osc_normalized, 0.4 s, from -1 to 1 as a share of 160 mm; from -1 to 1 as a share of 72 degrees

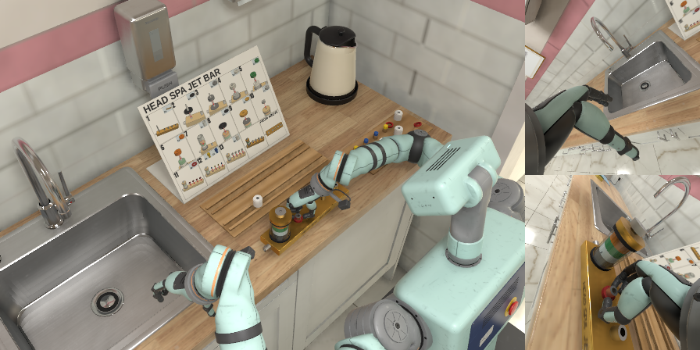R 480 46 28, 2 5 -100, 62 78 5, 12, tips 14 21 90, 15 55 91, 5 36 62. L 356 479 272, 0 1 -100, -91 -42 -1, 81, tips 13 10 103, 18 -89 104, 3 -90 105. Base. Camera -89 690 1118, 50 -46 -73, -68 -73 -1

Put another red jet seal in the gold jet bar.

[-0.001, 0.004, 0.025, 0.000, 0.000, 0.000, 0.50, 0.000, -0.034, 0.000, -0.007, 0.044, -0.001, -0.006, 0.000, 0.005, 0.000, 0.000, 0.000, 0.000, 0.000, 0.000, -1.00, 0.000, 0.000, 0.000, 0.000, 0.000, 0.000, 0.000, 0.000, 0.000, 0.000, 0.000, 0.000]
